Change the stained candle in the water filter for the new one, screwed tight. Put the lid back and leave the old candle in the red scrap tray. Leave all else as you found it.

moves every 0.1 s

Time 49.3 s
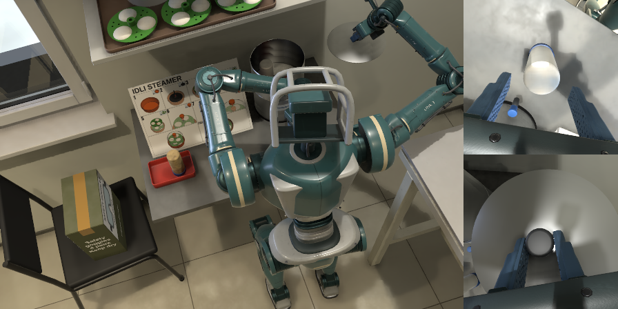C558 R577791545471586541582501557031e642782480 L525839483500600501415500448070e452766482

L499529501
L499532500
L498531500
L499526500
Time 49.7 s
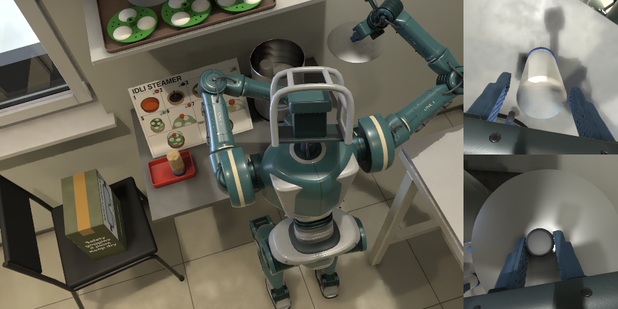C558 R577791545471586541582501557031e642782480 L524852483500600500415500448070e453772484

L500519500
L500510500
hold
hold
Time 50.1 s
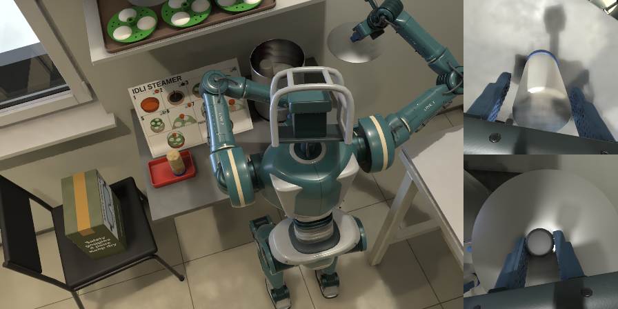C558 R577791545471586541582501557031e642782480 L524856483500600501415500448070e454775485

L500500500499500500460
L500500500499500500460
L500500500500500500460
L500499500501500500460
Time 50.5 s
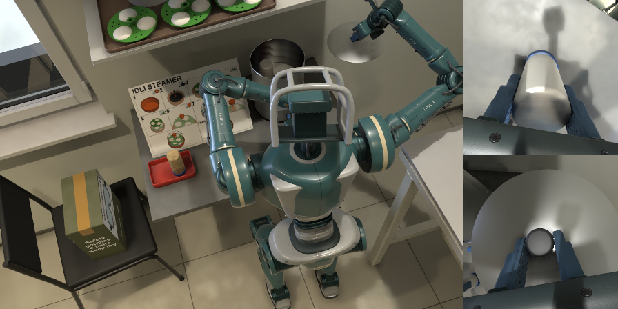C558 R577791545471586541582501557031e642782480 L524856483500600500415500448049e454775485

L500499500500500500490
L500499500500500500490
L500499500500500500490
L500494500
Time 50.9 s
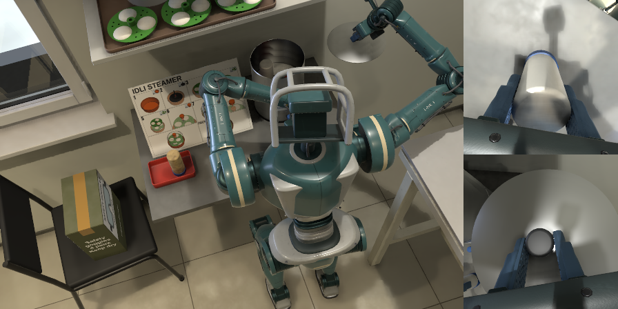C558 R577791545471586541582501557031e642782480 L524856483500600500415500448049e454775485

L500489500
L500485500
L500484499
L500488500
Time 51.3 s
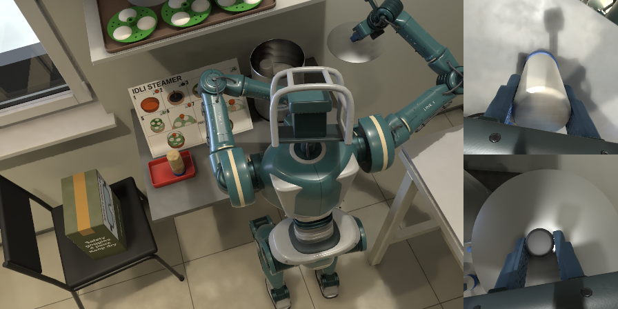C558 R577791545471586541582501557031e642782480 L524850483500600500415500448049e453772484

L500495500
hold
hold
L500492499
L500483499
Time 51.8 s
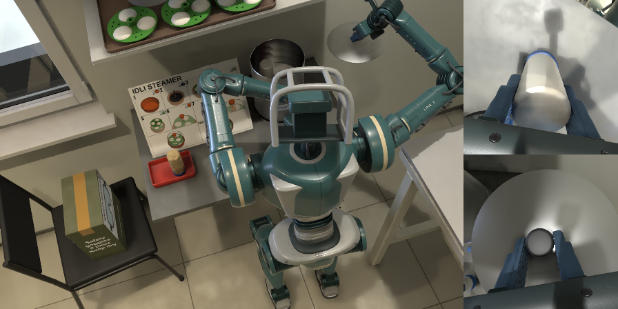C558 R577791545471586541582501557031e642782480 L524849483500600500415500448049e453771484

L500469501
L501459502501499500500
L500451508504496501500
L499448513506493501500
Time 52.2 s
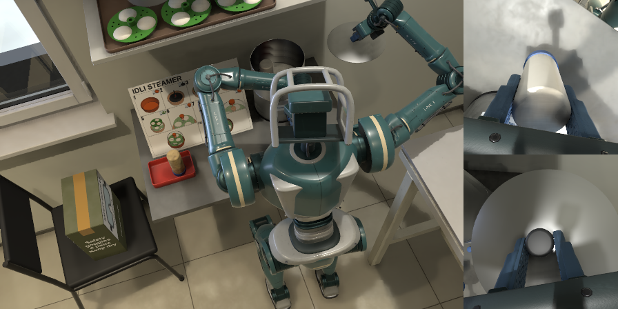C558 R577791545471586541582501557031e642782480 L524830485499600504417501445049e451763480

L498447514508492501500
L498447514508492502500
L499448514508492502500
L500447514509492502500
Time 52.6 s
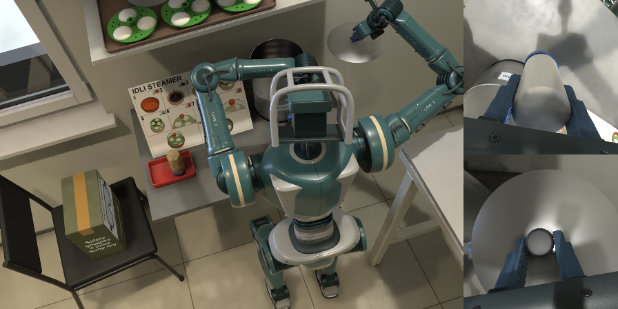C558 R577791545471586541582501557031e642782480 L524808491496599515424506436049e451752474

L500446511515491503500
L501447509521491504500
L501455516526491504500
L499466528525490503500
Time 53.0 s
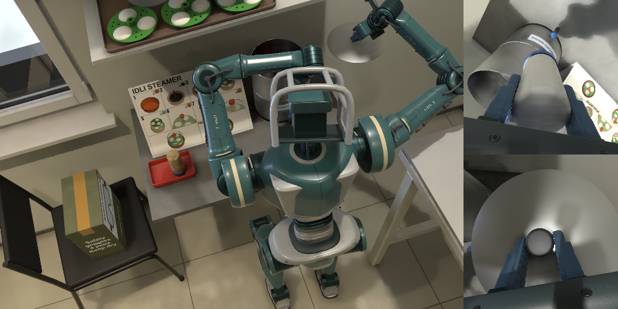C558 R577791545471586541582501557031e642782480 L524788497488589543432524431049e456739464

L496482541516491501500
L494494549507492498500
L492501553502493496500
L492500553502493496500
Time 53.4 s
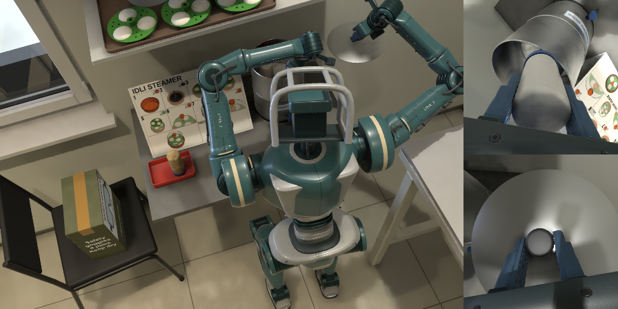C558 R577791545471586541582501557031e642782480 L522785518485585550442533426049e459740465

L493500553501494496500
L494503551499494495500
L493518543488493492500
L493535533478492489500
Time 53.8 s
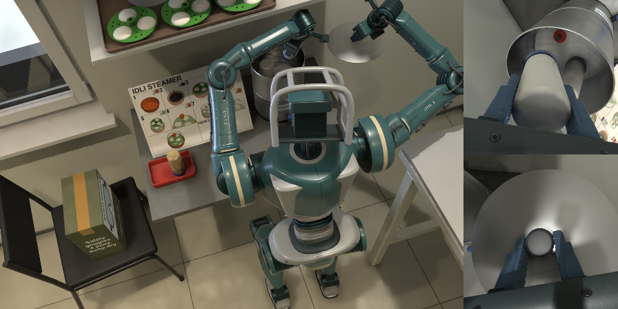C558 R577791545471586541582501557031e642782480 L520790537488591539452529417049e463748473

L494546523472492488500
L495547517473492489500
L497542512479494492500
L498536508487496495500
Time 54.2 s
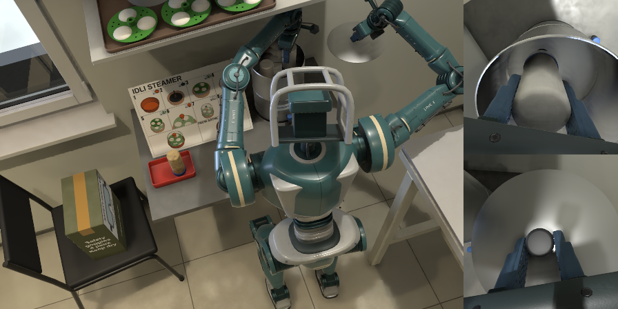C558 R577791545471586541582501557031e642782480 L518809544499600504463503407049e472765483

L499527504493497498500
L499518501
L500509500
hold
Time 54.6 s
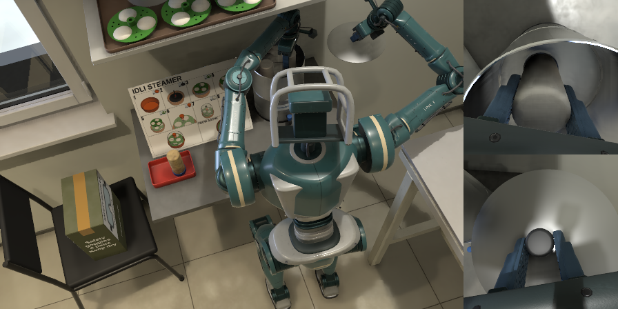C558 R577791545471586541582501557031e642782480 L518816545499600500465500406049e474771485

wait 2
L499499500
L498502500
L497504500
L498505500
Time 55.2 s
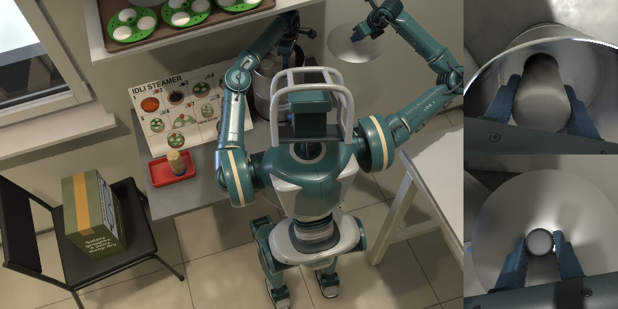C558 R577791545471586541582501557031e642782480 L517817545499600500465500406049e473772485

L499504500
L500503499
L500503499
L500503500
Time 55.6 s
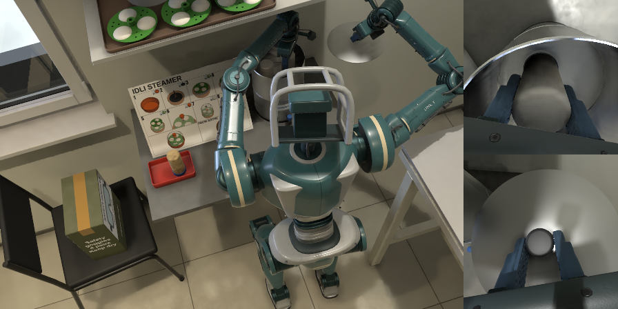C558 R577791545471586541582501557031e642782480 L517818545500600500465500406049e472772485

L500503500
hold
L499500499500500500500
hold
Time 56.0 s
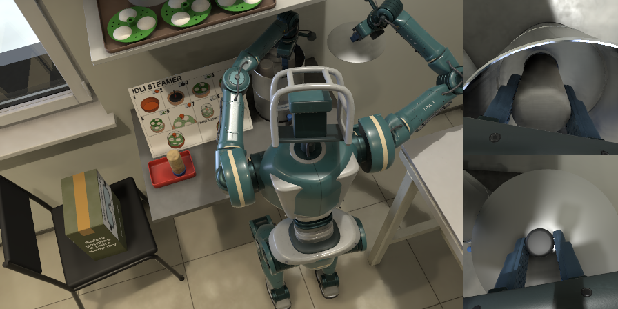C558 R577791545471586541582501557031e642782480 L517820545500600500465500406049e472773485

hold
hold
L500498500500522500500
L500498500500544500500
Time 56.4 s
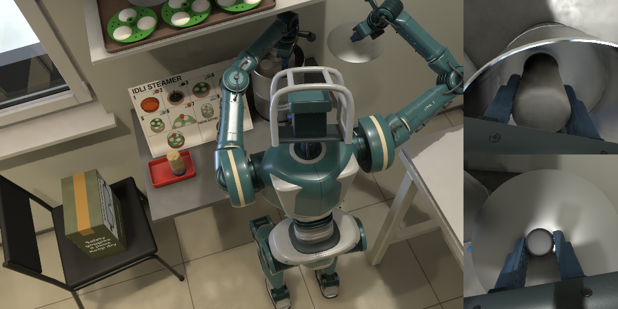C558 R577791545471586541582501557031e642782480 L517820545500600500455500411049e471773485

L500498499500555500500
L500498499500555500500
L499498499500555500500
L499498499500555500500
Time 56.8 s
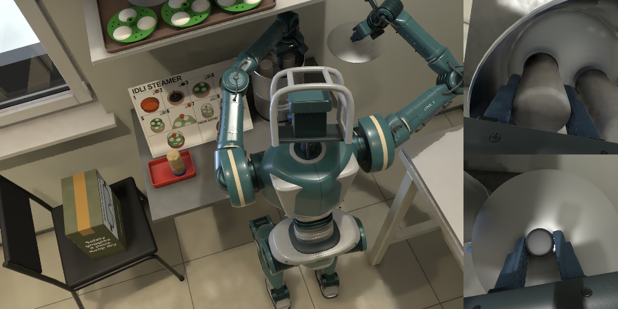C558 R577791545471586541582501557031e642782480 L517820545500600500405500469049e471774486

L499498499500556500500
L499498500500555500500
L498498500500555500500
L498498500500555500500
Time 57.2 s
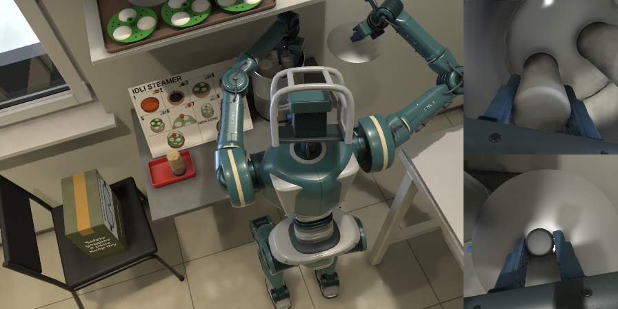C558 R577791545471586541582501557031e642782480 L517820544500600500412500547049e471775486

L498498500500555500500
L498498500500555500500
L497499500500555500500
L497499500500555500500
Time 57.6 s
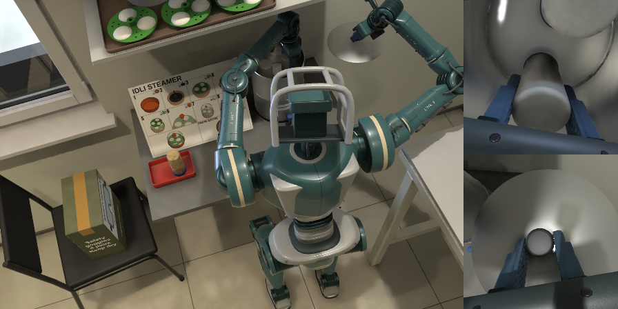C558 R577791545471586541582501557031e642782480 L517820544500600500471500596049e471776486

L497499500500555500500
L497499500500555500500
L497499501500555500500
L497498501500555500500
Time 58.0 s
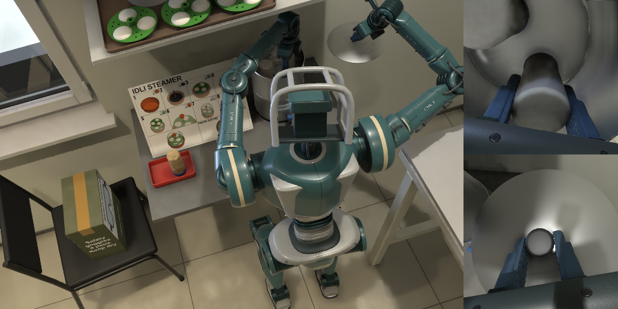C558 R577791545471586541582501557031e642782480 L517820544500600500549500587049e471777487

L497499501500555500500
L497499501500554500500
L497499501500555500500
L498499501500555500500
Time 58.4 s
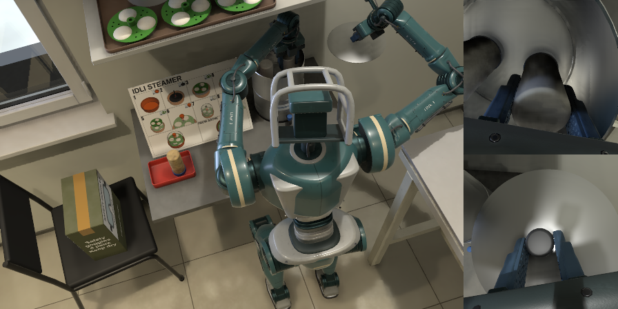C558 R577791545471586541582501557031e642782480 L517820545500600500596500526049e470778487

L498499501500555500500
L498499501500551500500
L498499501500533500500
hold
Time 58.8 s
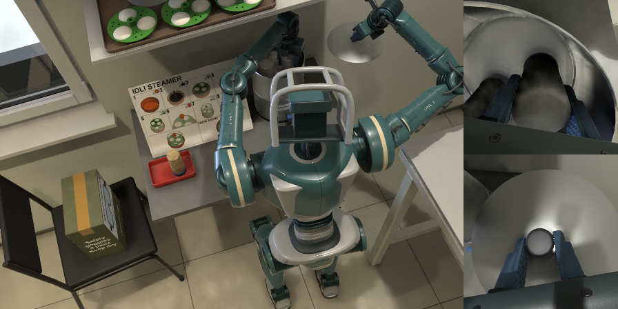C558 R577791545471586541582501557031e642782480 L517820545500600500592500461049e470778487

L499498501500502500500
hold
hold
L500499500500500500500
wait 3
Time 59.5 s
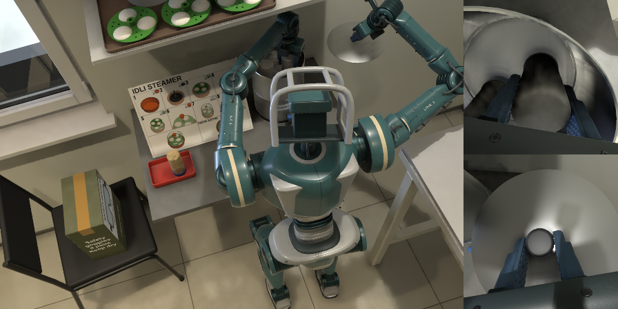C558 R577791545471586541582501557031e642782480 L517820545500600500591500458049e471778487

L500500500500499500515
L500500500500500500510
L500500500500500500500
hold
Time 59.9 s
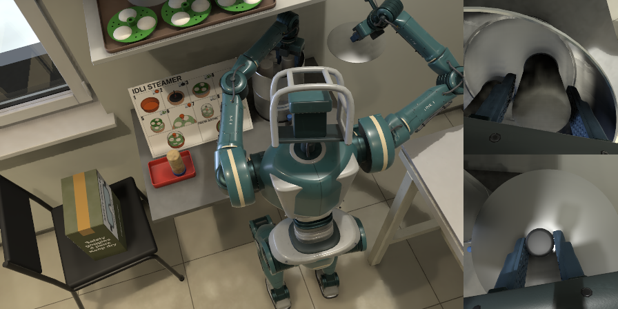C558 R577791545471586541582501557031e642782480 L517820545500600500591500458059e471778487

L500500499500498500500
L500500500500480500500
L499499501500458500500
L499499501500445500500
